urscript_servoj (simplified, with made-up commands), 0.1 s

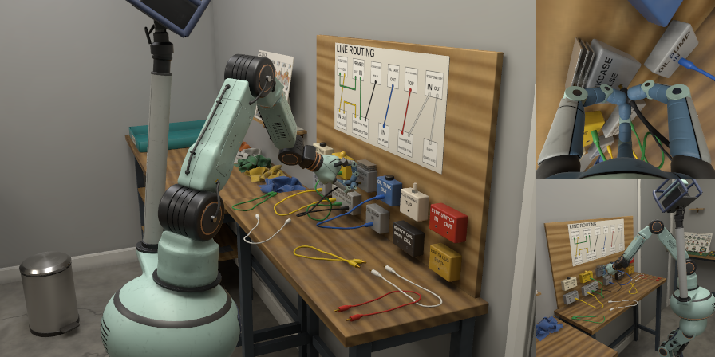R joints -38 26 110 -110 39 -45, 563 279 158, 85 -4 -53, -53 3 -85, 7, tips 0 -8 128, 13 5 132, -12 6 132. Torso joints 280. Base. Camera -280 -1251 714, 32 90 -29, 94 -35 -2
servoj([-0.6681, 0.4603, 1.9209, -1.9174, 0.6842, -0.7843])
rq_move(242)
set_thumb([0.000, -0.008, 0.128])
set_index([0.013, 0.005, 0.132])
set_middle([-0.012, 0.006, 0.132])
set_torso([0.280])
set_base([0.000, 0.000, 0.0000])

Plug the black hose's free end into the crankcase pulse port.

servoj([-0.6655, 0.4625, 1.9165, -1.9193, 0.6838, -0.7846])
rq_move(255)
set_thumb([0.000, -0.007, 0.129])
set_index([0.001, 0.000, 0.124])
set_middle([-0.002, 0.001, 0.124])
set_base([0.000, 0.000, -0.0002])
